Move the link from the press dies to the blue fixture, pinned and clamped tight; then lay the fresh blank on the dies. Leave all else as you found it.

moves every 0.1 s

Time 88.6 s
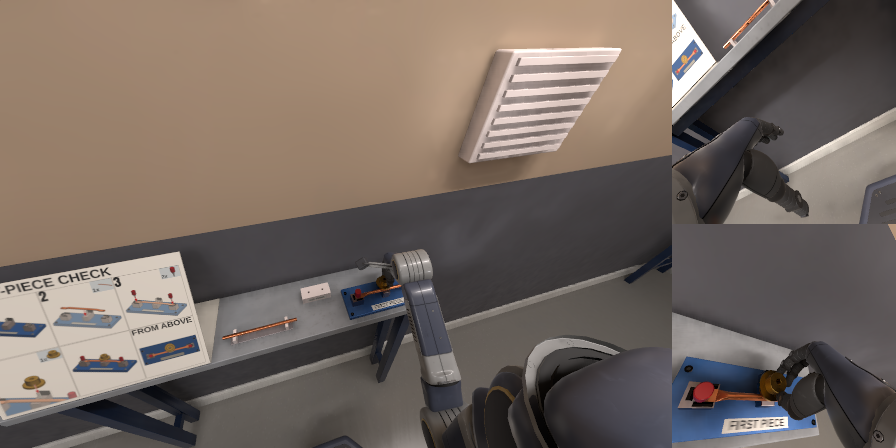C541 R537646351500600501514499599014t509534622i523569626m506557621r490543556l478542551e548639262 L446709248494597523532524408096t515512623i521394624m504394625r487393622l472396602e458606163 E485540

Rt500499500i500501500m500501500
Rt501497500i500503500m500502500
Rt502496500i500504500m500504500
Rt503492501i500506500m500507501r500499501l500499501
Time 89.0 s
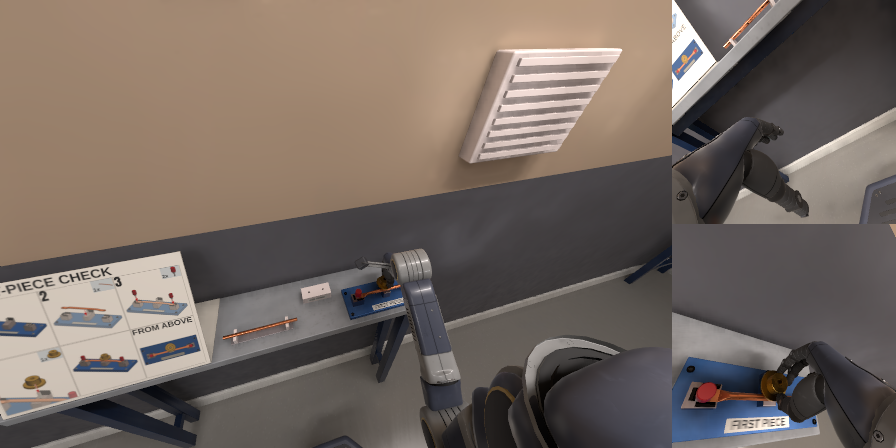C541 R536646351500600500514500599021t508530622i523572626m505561621r490543556l478542551e549639262 L446709248494597523532524408096t515512623i521394624m504394625r487393622l472396602e459606163 E485540

Rt505486501i500509499m501515503r500498504l501497503
Rt507486501i501505499m502517503r500497506l500499504
Rt505492501i501500499m502515503r500499504l501498504
Rt502499501m500503501l500499505
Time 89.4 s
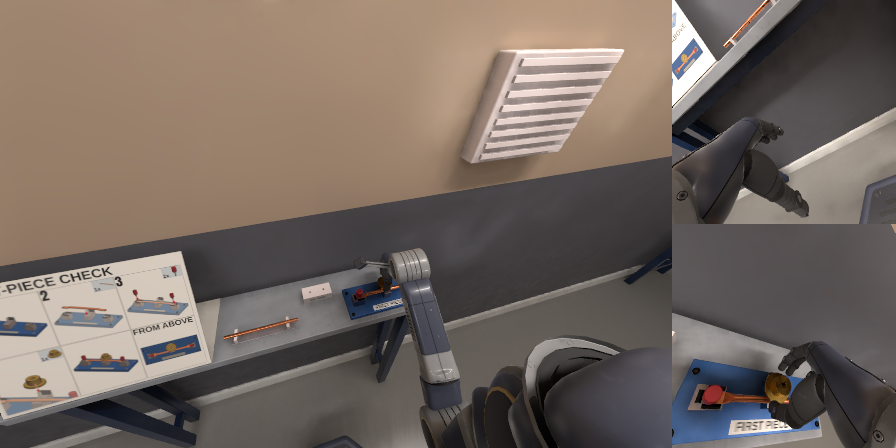C541 R536646351500600500513500599047t515517624i524578625m507578625r490540561l478540554e549639263 L446709248494597523532524408096t515512623i521394624m504394625r487393622l472396602e459606163 E485540

R500495499r500500502
R500482499i500498500m499496500l500500503
R494474496501499500500m500498500r500500502
R480478488504496500500r500500502l501500502
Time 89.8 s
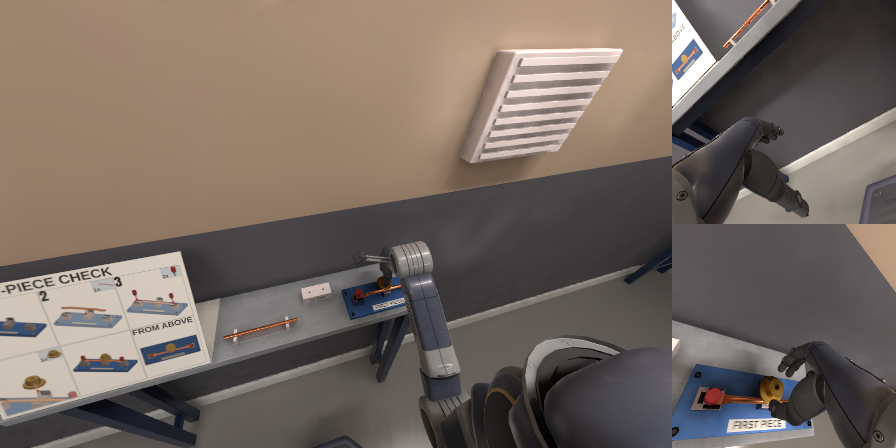C541 R533639350500600502512498599042t515518624i524575625m506576625r490541563l478539559e550638266 L446709248494597523532524408096t515512623i521394624m504394625r487393622l472396602e459606163 E485540

R466486481508493501500r500500502
R458493475511492501500r500500502
R454497473512491501500
R453499473512491501500
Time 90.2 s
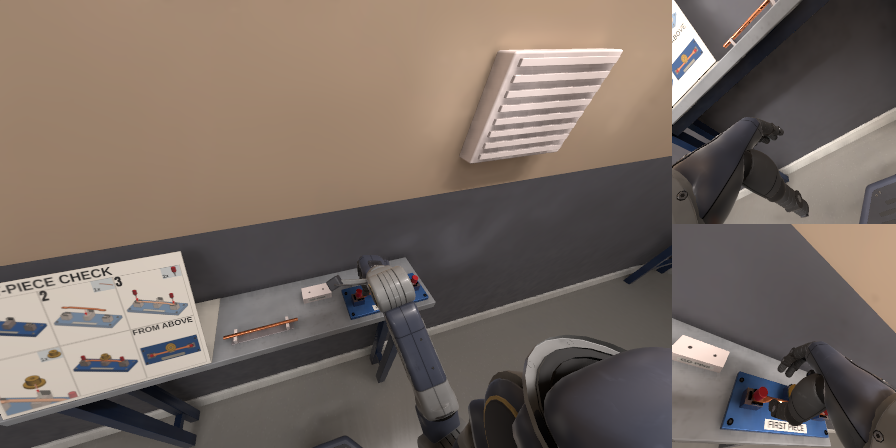C541 R515636340498598518499482598042t515518624i524575625m506576625r490541566l479539560e547640255 L446709248494597523532524408096t515512623i521394624m504394625r487393622l472396602e459606164 E485540

R453499474511491501500
R453499474511490501500
R454500474512490501500
R454501474512491501500
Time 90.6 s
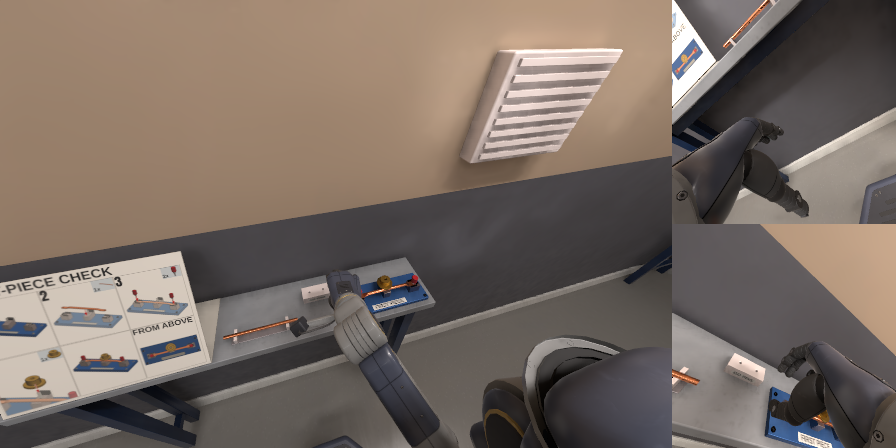C541 R494635330493594535486465592042t515518624i524575625m506576625r490541566l479539560e548639242 L446709248494597523532524408096t515512623i521394624m504394625r487393622l472396602e459606163 E485540

R453503474511492501500
R453506475511493502500e504499494
R453509477511495502500e502501504
R454512480510497502500
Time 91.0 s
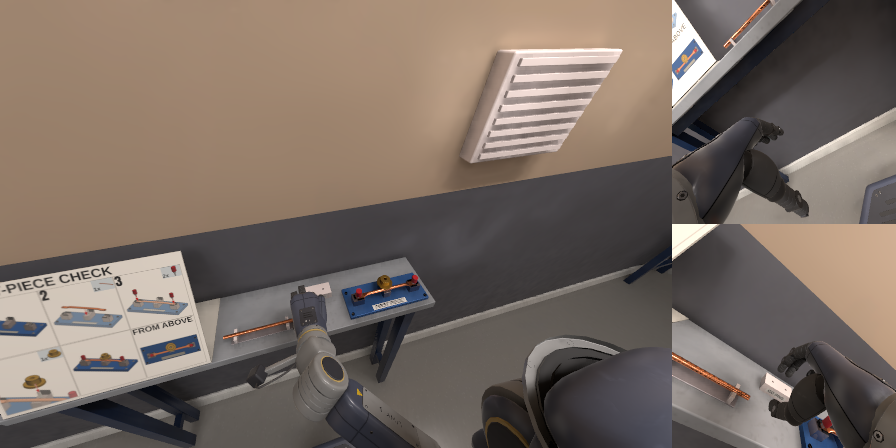C541 R473638320488586549479450584042t515518624i524575625m506576625r490541566l479539560e550639241 L446709248494597523532524408096t515512623i521394624m504394625r487393622l472396602e459606164 E485540

R453515481509498502500
R453519481508499503500
R457518483508499503500
R465514487507500502500
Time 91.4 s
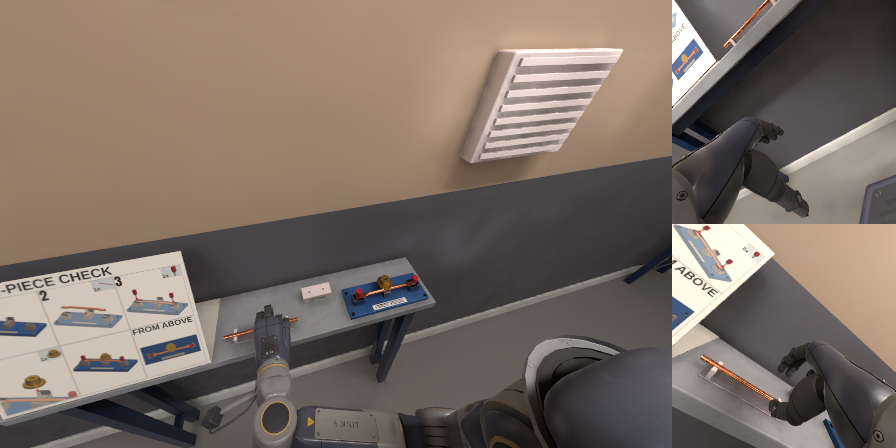C541 R453645313484579560479438576042t515518624i524575625m506576625r490541566l479539560e545639260 L446709248494597523532524408096t515512623i521394624m504394625r487393622l472396602e459606163 E485540

R475510490505500501500
R488504494502500501500
R498501498
R501500500
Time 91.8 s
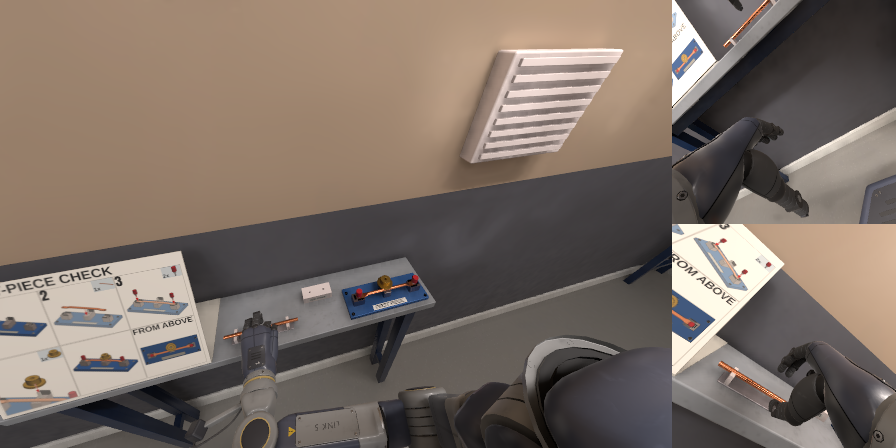C541 R448647311484576563480435574042t515518624i524575625m506576625r490541566l479539560e540638268 L446709248494597523532524408096t515512623i521394624m504394625r487393622l472396602e460606163 E485540

hold
hold
hold
R501500501
hold
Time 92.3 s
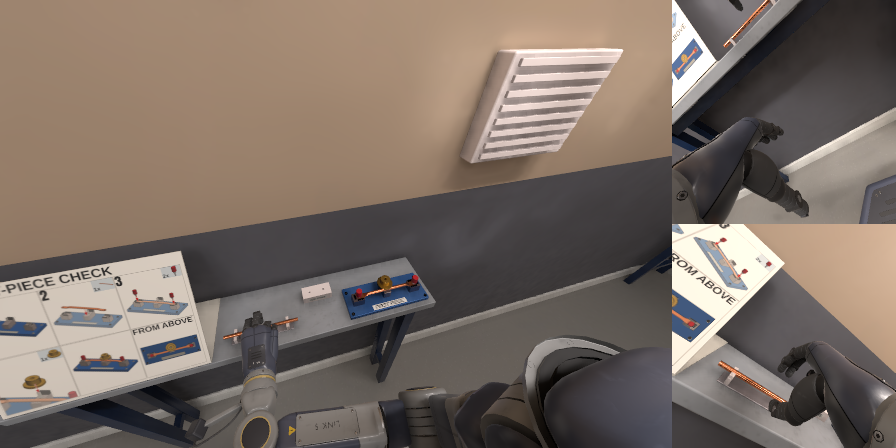C541 R448647311484577562480436574042t515518624i524575625m506576625r490541566l479539560e540638268 L446709248494597523532524408096t515512623i521394624m504394625r487393622l472396602e460606163 E485540

hold
R500505505t500502500i500498500m500498500
R498510509t500510500i500490500m500490500
R498512511t501505499i500499500m500498500l500500499
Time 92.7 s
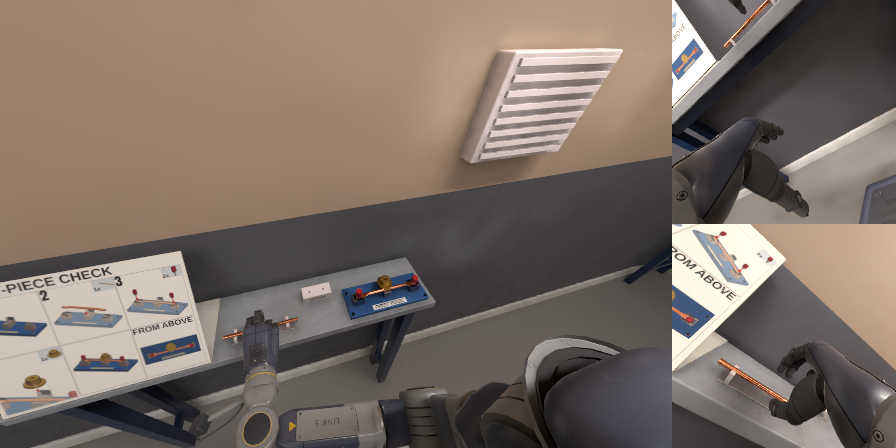C541 R448649313484577562480436574037t515521624i524572625m506573625r490541566l479539560e540638268 L446709248494597523532524408096t515512623i521394624m504394625r487393622l472396602e459606163 E485540

R498512511t501515497i499494499m500494498r500500498l500500498
R498510510t500503500i500496500m500495500r500500501l500501500
R498509508i500496501m500496501
R498509507t499498501i500497500m500497501l500500501
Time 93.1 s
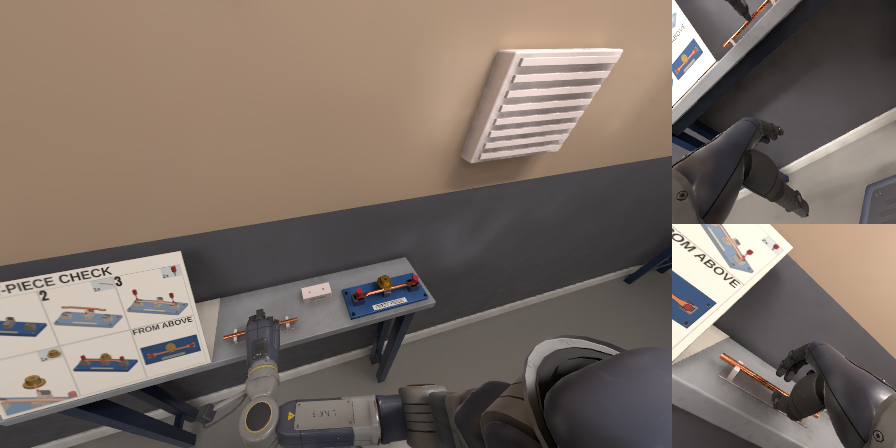C541 R447654317484577562480436574022t515530623i524567625m506567625r490541565l479539559e539637269 L446709248494597523532524408096t515512623i521394624m504394625r487393622l472396602e459606163 E485540

R499508506t501507499i499497499m500497499r500500499l500500499
R500505504t502519494i499491497m500491496r500500497l500500497
Rt500502500i500499500m500498500r500500499l501500500
Rt499494501i501502501m500502501r500500501l500500501
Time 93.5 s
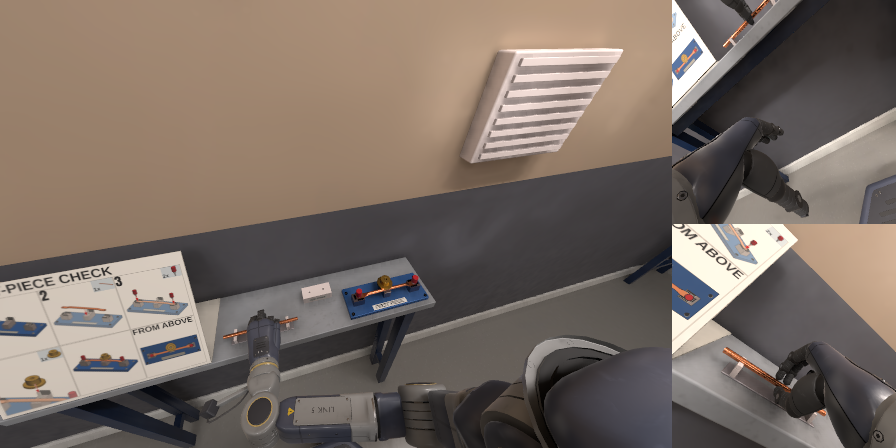C541 R446657320484577562480436574009t516537622i523560624m506560623r490541564l478539558e539637270 L446709248494597523532524408096t515512623i521394624m504394625r487393622l472396602e459606163 E485540

Rt499490503
Rm500503501
Rt500503501i500496501m500496501
Rt500505500i500496500
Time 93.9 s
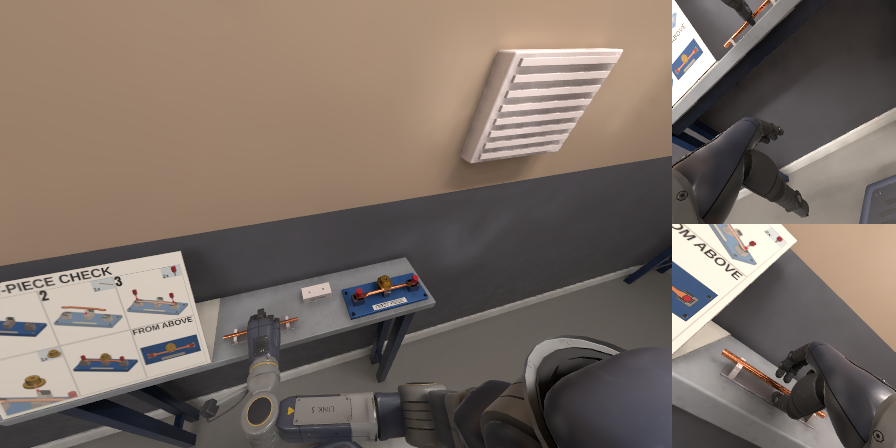C541 R446656320484576562480436574019t515530624i524564625m506564625r490541566l478539560e539637270 L446709248494597523532524408096t515512623i521394624m504394625r487393622l472396602e459606163 E485540

Rt500506500i500495500m500495500
Rt500506500i500494500m500494500
Rt500500499i500495500m500494500
Rt500499500i500494500m500494500
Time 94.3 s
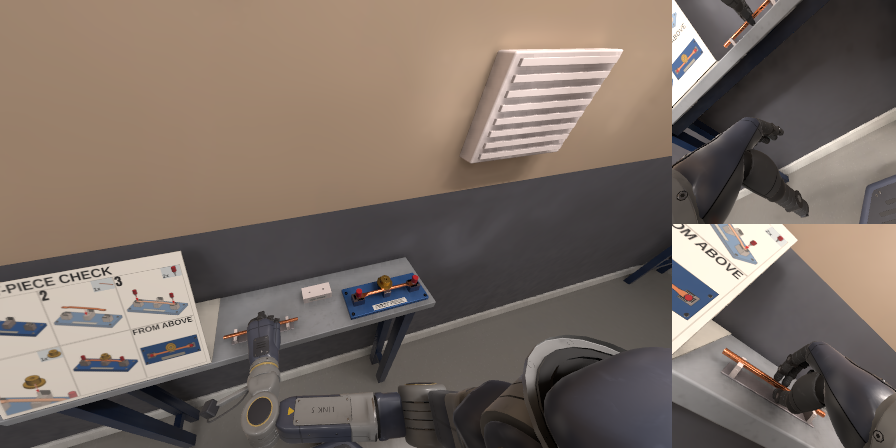C541 R446657320484577562480436574007t515534625i524557626m506557626r490541566l478539560e539637270 L446709248494597523532524408096t515512623i521394624m504394625r487393622l472396602e459606163 E485540

Rt500502499m500499499
Rt501508498i499498499m500498498r500500499l501500499
R500497499t501510497r500500497l501500497
R500488499t501509498
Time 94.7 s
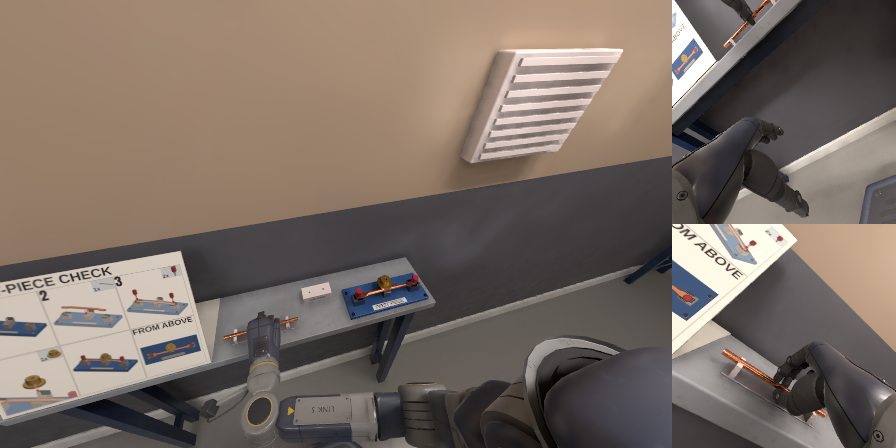C541 R446657320484577562480436574006t515534624i524555626m506556625r490541565l479539559e539637270 L446709248494597523532524408096t515512623i521394624m504394625r487393622l472396602e459606163 E485540

R501476498i499497499m500497499r500500497
R503464493r500500497l500500498
R507456489500499500500l500500498
R516455491501497501500e511502492
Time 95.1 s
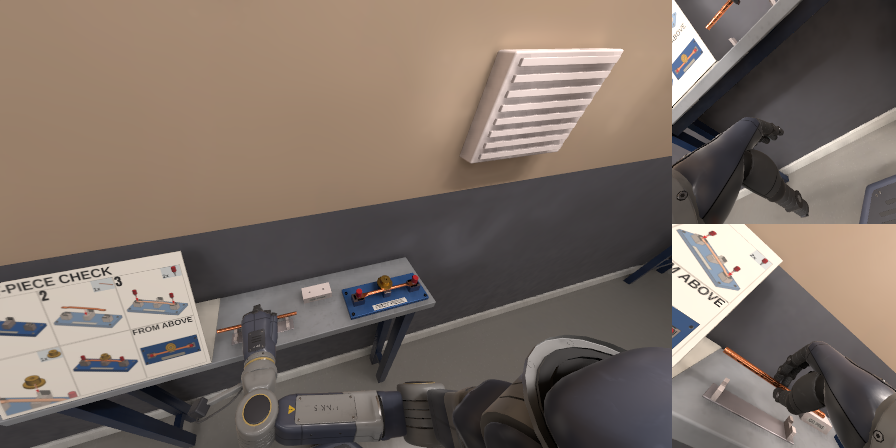C541 R447642317483577562480436574006t515535624i524556626m507556626r491540561l479539555e539637270 L446709248494597523532524408096t515512623i521394624m504394625r487393622l472396602e460606163 E485540

R526461496503495501500r499501498l500501498
R533472502503494501500
R535479505504494502500
R538481507505493503500e519494408
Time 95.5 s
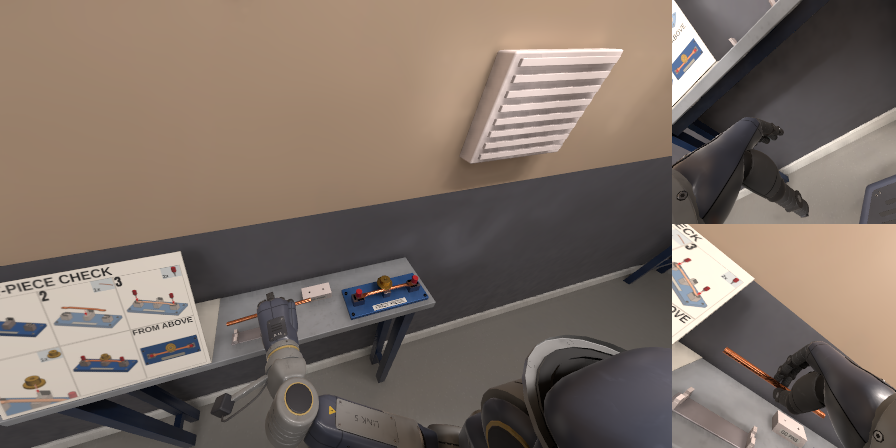C541 R460629317476574563475433570006t515535624i524556626m507556626r490541559l478540554e549640248 L446709248494597523532524408096t515512623i521394624m504394625r487393622l472396602e459606163 E485540

R543481508505491503500
R545482508505491502500
R542482509505493502500
R538484509505493502500
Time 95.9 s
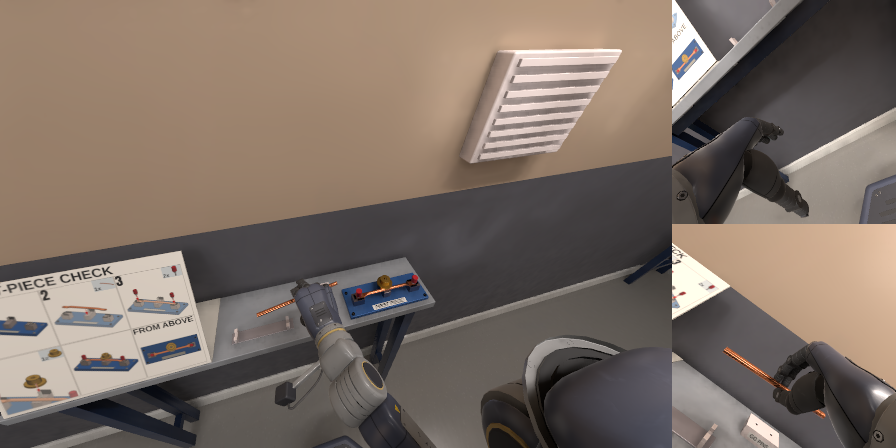C541 R478620321466569564469427561006t515535625i524556626m507556626r490541559l478540554e555633221 L446709248494597523532524408096t515512623i521394624m504394625r487393622l472396602e459606164 E485540

R535485509505493502500
R530486507504494501500
R518491505
R507497502
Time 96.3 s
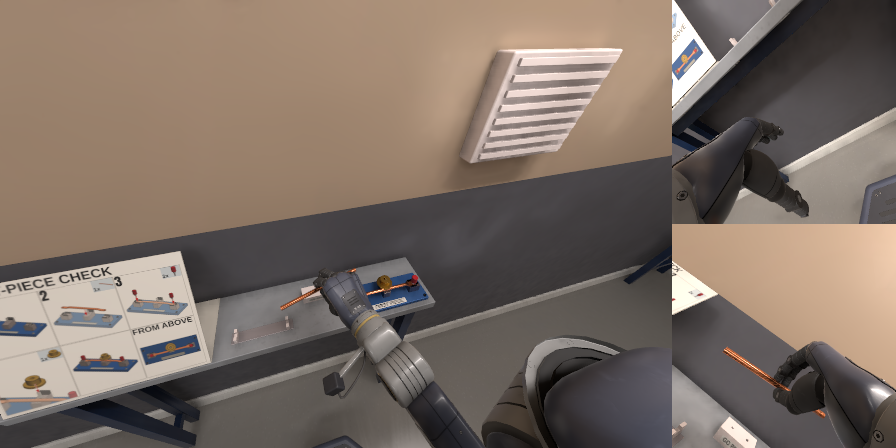C541 R489614323459564565465424554006t515535625i524556626m507556626r490541559l478540554e566630221 L446709248494597523532524408096t515512623i521394624m504394625r487393622l472396602e459606163 E485540

hold
hold
hold
hold
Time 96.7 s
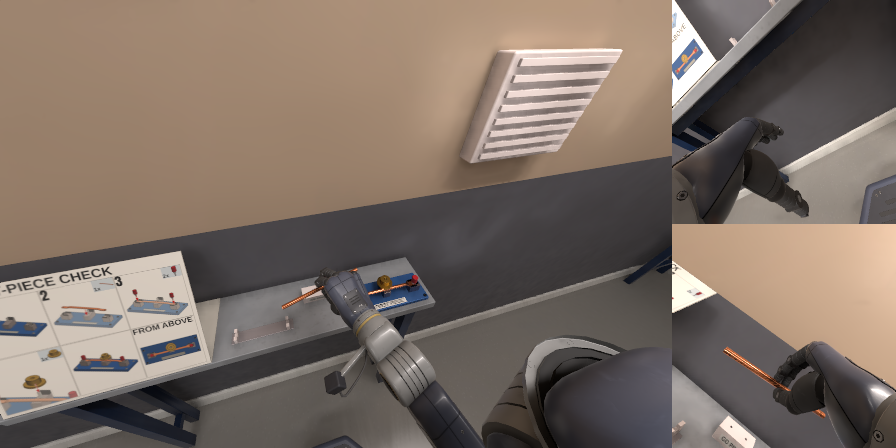C541 R490614323460565565465424555006t515535625i524556626m507556626r490541559l478540554e566630220 L446709248494597523532524408096t515512623i521394624m504394625r487393622l472396602e459606164 E485540

B500499499
B502495495
B504489489
B505483483
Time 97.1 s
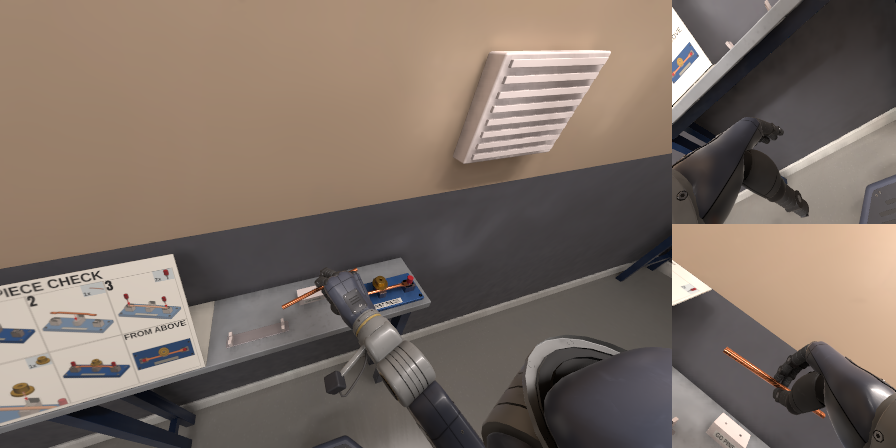C541 R490614324460565565465424555006t515535625i524556626m507556626r490541559l478540554e566630221 L447709249494597523532524408096t515512623i521394624m504394625r487393622l472396602e460606163 E485540

R503501503500500501500 B506477478
B508471472
Rt500506498 B510466467
B511461461
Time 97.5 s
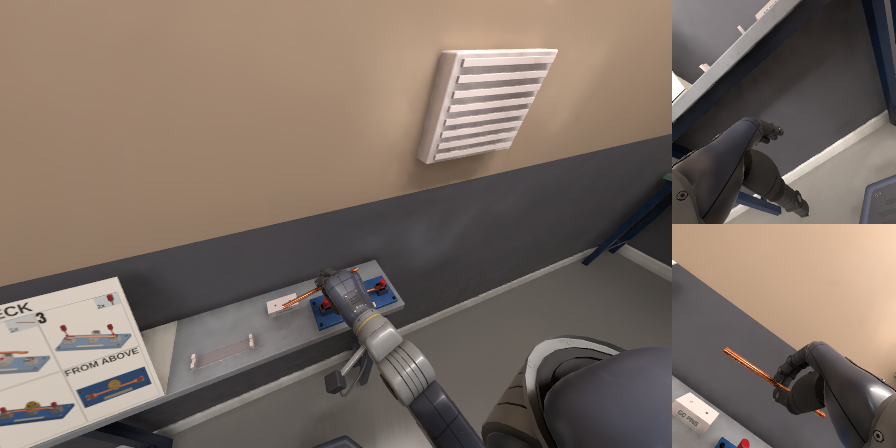C541 R490614324459564565466423554006t515535624i524556626m507556626r490541559l478540554e564630220 L447709248494597523532524408096t515512623i521394624m504394625r487393622l472396602e459606162 E485540

B512456456
B514451452
B515447448
B515443444
